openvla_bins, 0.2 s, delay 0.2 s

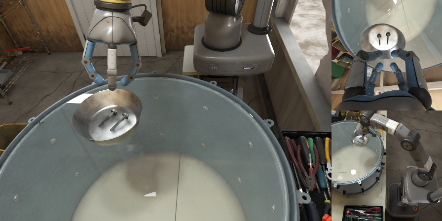R -102 -60 450, -12 85 51, 17 52 -84, 29, tips 0 -22 123, 22 0 123, 0 21 123, -21 0 123. Camera 751, -8 -69 -72

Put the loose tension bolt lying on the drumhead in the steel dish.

138 109 130 143 135 119 59 128 128 128 128 128 128 128 128 128 128 128 128
